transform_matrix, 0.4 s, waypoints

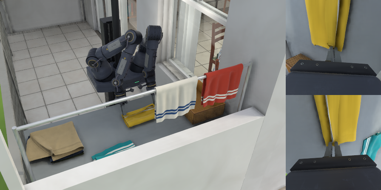R 382 -127 835, 46 -1 -89, 89 1 46, 8. L 374 114 837, 47 1 -88, -88 -1 -47, 3. Base. Camera 1813 -652 2143, -72 34 -60, 42 91 0
right matrix: -0.007 0.885 0.465 0.382 1.000 0.013 -0.010 -0.127 -0.015 0.465 -0.885 0.835; gripper: 0.008
left matrix: 0.014 -0.883 0.470 0.374 -1.000 -0.010 0.011 0.114 -0.005 -0.470 -0.883 0.837; gripper: 0.003
base: 0.000 0.000 0.000

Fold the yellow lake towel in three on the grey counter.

right matrix: -0.007 0.904 0.428 0.393 1.000 0.009 -0.002 -0.127 -0.005 0.428 -0.904 0.836; gripper: 0.006
left matrix: 0.014 -0.898 0.440 0.386 -1.000 -0.013 0.006 0.115 0.000 -0.440 -0.898 0.838; gripper: 0.002
